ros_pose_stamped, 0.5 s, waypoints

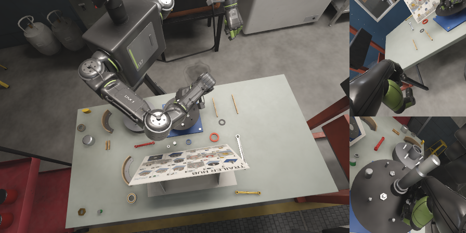R 307 -33 921, 1 0 -100, -87 -50 -1, 7, tips 18 31 106, 18 63 107, 7 43 71, -10 40 63, -22 40 57. L 318 404 1014, 0 1 -100, -76 65 0, 8, tips 18 -30 106, 18 -63 108, 7 -43 74, -10 -40 66, -22 -39 60. Base. Camera 580 -361 1761, -31 27 -91, 83 55 -11
right_pose: {position: {x: 0.3074, y: -0.0329, z: 0.9214}, orientation: {x: -0.865, y: 0.501, z: -0.007, w: 0.002}}
right_gripper: {position: 0.0067}
right_thumb: {thumb_x: 0.0180, thumb_y: 0.0313, thumb_z: 0.1060}
right_index: {index_x: 0.0181, index_y: 0.0626, index_z: 0.1068}
right_middle: {middle_x: 0.0067, middle_y: 0.0434, middle_z: 0.0713}
right_ring: {ring_x: -0.0098, ring_y: 0.0400, ring_z: 0.0633}
right_little: {little_x: -0.0216, little_y: 0.0400, little_z: 0.0573}
left_pose: {position: {x: 0.3184, y: 0.4035, z: 1.0140}, orientation: {x: -0.420, y: 0.908, z: 0.002, w: 0.003}}
left_gripper: {position: 0.0077}
left_thumb: {thumb_x: 0.0177, thumb_y: -0.0305, thumb_z: 0.1064}
left_index: {index_x: 0.0177, index_y: -0.0633, index_z: 0.1079}
left_middle: {middle_x: 0.0066, middle_y: -0.0432, middle_z: 0.0737}
left_ring: {ring_x: -0.0098, ring_y: -0.0398, ring_z: 0.0664}
left_little: {little_x: -0.0216, little_y: -0.0389, little_z: 0.0598}
base: {forward: 0.0000, left: 0.0000, turn_left: 0.000}

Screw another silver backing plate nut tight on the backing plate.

right_pose: {position: {x: 0.3072, y: -0.0329, z: 0.9213}, orientation: {x: -0.838, y: 0.546, z: -0.007, w: 0.000}}
right_gripper: {position: 0.0000}
right_thumb: {thumb_x: 0.0196, thumb_y: 0.0510, thumb_z: 0.0966}
right_index: {index_x: 0.0215, index_y: 0.0456, index_z: 0.0983}
right_middle: {middle_x: 0.0067, middle_y: 0.0433, middle_z: 0.0706}
right_ring: {ring_x: -0.0098, ring_y: 0.0399, ring_z: 0.0622}
right_little: {little_x: -0.0204, little_y: 0.0391, little_z: 0.0560}
left_pose: {position: {x: 0.3184, y: 0.4031, z: 1.0144}, orientation: {x: -0.420, y: 0.908, z: 0.002, w: 0.004}}
left_gripper: {position: 0.0074}
left_thumb: {thumb_x: 0.0177, thumb_y: -0.0306, thumb_z: 0.1063}
left_index: {index_x: 0.0181, index_y: -0.0625, index_z: 0.1074}
left_middle: {middle_x: 0.0066, middle_y: -0.0432, middle_z: 0.0738}
left_ring: {ring_x: -0.0100, ring_y: -0.0399, ring_z: 0.0662}
left_little: {little_x: -0.0211, little_y: -0.0389, little_z: 0.0591}
